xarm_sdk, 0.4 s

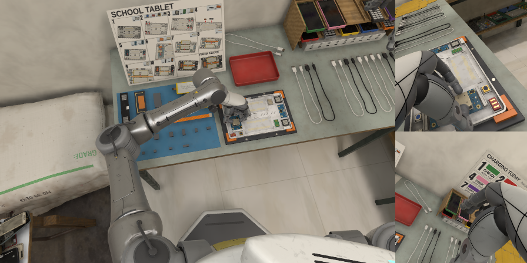R 592 -325 465, 0 0 -100, 100 0 0, 104, tips 9 -10 133, 25 112 135, 7 113 135, -11 113 131. L 548 -28 27, -33 -3 -94, -12 99 1, 10, tips 17 -32 122, 18 -69 124, 7 -47 73, -11 -45 65. Base. Camera 159 132 956, 36 -1 -93, -6 -100 -1
right.set_servo_cartesian([592.4, -324.6, 465.2, -179.9, -0.1, 90.0])
right.set_gripper_position(850)
right.move_thumb(8.8, -9.9, 133.1)
right.move_index(24.9, 112.2, 134.9)
right.move_middle(6.5, 112.7, 135.3)
right.move_ring(-11.4, 113.1, 131.4)
left.set_servo_cartesian([548.4, -27.8, 27.0, 179.2, -19.2, -172.8])
left.set_gripper_position(80)
left.move_thumb(16.7, -32.4, 122.0)
left.move_index(17.9, -69.5, 124.0)
left.move_middle(7.3, -47.2, 73.0)
left.move_ring(-10.8, -45.0, 64.8)
base.move(0.0, 0.0, 0.0)

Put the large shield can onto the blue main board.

right.set_servo_cartesian([592.4, -324.4, 465.3, -179.9, -0.1, 90.0])
left.set_servo_cartesian([548.1, -27.3, 24.7, 179.4, -20.8, -172.9])
left.set_gripper_position(0)
left.move_thumb(16.6, -35.6, 121.2)
left.move_index(17.9, -66.4, 122.7)
left.move_middle(7.3, -47.2, 73.1)
left.move_ring(-10.8, -45.0, 64.9)
base.move(0.0, -0.1, 0.0)
